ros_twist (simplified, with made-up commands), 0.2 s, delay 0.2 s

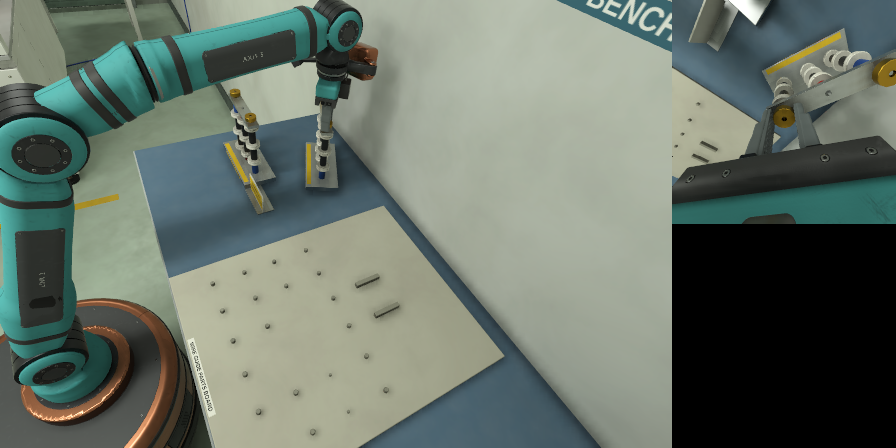R 819 -90 199, -1 0 -100, 76 65 0, 27. Base. Camera 304 -654 701, 48 45 -75, 76 -64 10

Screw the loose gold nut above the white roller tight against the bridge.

twist: {linear: {x: 0.000, y: 0.000, z: 0.000}, angular: {x: 0.00, y: 0.01, z: -0.70}}
gripper: {position: 0.000}
cmd_vel: {linear: {x: 0.000, y: 0.000}, angular: {z: 0.00}}
